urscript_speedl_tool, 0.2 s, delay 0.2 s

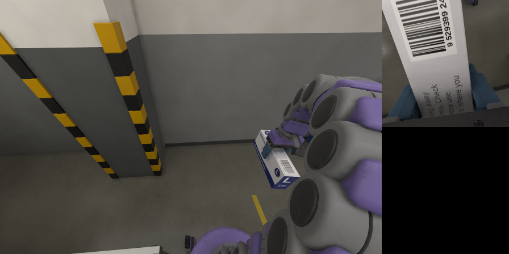R 344 449 315, 0 100 0, -100 0 5, 57. Base. Head 3 42. Camera 880, 0 68 74, 100 0 0

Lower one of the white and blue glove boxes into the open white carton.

speedl(in_tool([0.000, 0.000, 0.000, 0.00, 0.00, 0.00]), a=5)
rq_move(128)
set_base([0.066, 0.000, -0.04])
set_head([0.00, 0.00])
